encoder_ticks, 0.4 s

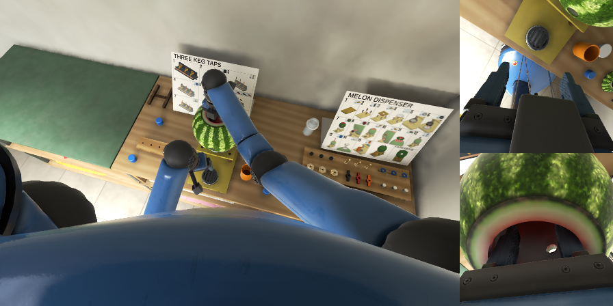R joints -34 36 64 0 -99 -124, 547 97 241, 0 -1 -100, -38 -93 0, 54. L joints -16 -19 135 0 -105 31, 331 143 255, 18 -5 -98, 24 -97 10, 80. Torso joints 839. Base. Camera 92 6 962, 40 4 -91, 9 -100 0
1661,2452,2775,2043,918,639,54,1863,1829,3587,2049,854,2397,80,839,0,0,2048

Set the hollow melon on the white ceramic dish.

1660,2448,2779,2043,920,640,61,1860,1825,3590,2048,856,2400,80,840,0,0,2048
